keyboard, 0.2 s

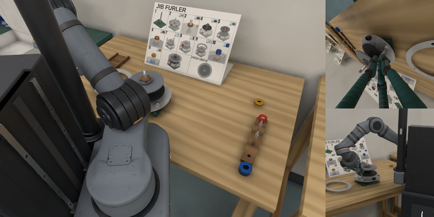R -199 521 679, 74 67 -2, -67 74 0, 12. Base. Camera 631, -4 70 71, 100 6 0

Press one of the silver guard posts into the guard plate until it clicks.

> f5 x3
